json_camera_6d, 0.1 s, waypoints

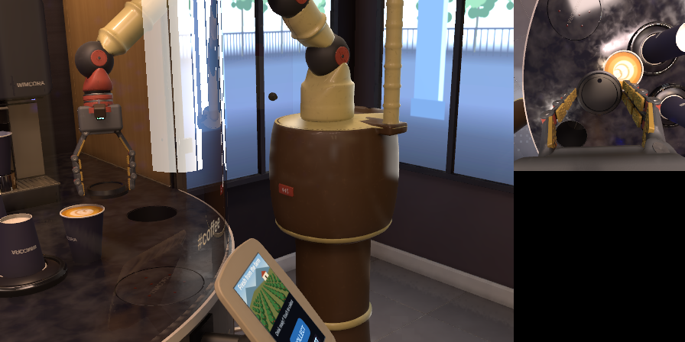R -335 34 1292, 7 99 9, -95 9 -31, 96. Camera 1435, -2 -97 -25
{"arm": {"position": [-0.335, 0.034, 1.292], "rotation": [0.316, 0.062, -0.947, -0.946, 0.095, -0.309], "gripper": 0.096}}

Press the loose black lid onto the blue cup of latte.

{"arm": {"position": [-0.347, 0.035, 1.289], "rotation": [0.283, 0.060, -0.957, -0.958, 0.076, -0.278], "gripper": 0.086}}
